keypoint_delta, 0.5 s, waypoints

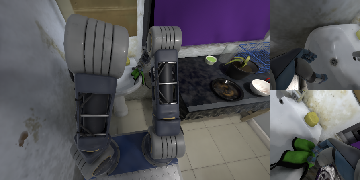R 40 626 662, 0 100 0, -17 0 98, 8, tips 12 28 104, 17 48 105, 4 49 104, -10 44 102. L -201 529 489, 26 70 66, 74 -58 33, 57, tips 12 -5 104, 18 -74 105, 3 -74 105, -10 -74 102. Camera 1462, 0 81 59, 100 0 0

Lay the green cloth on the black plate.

R521424503499500508502500492t504530485i500479491m500489496r500497500 L499500501505497499499503497t500500500i500500500m500500500r500500500
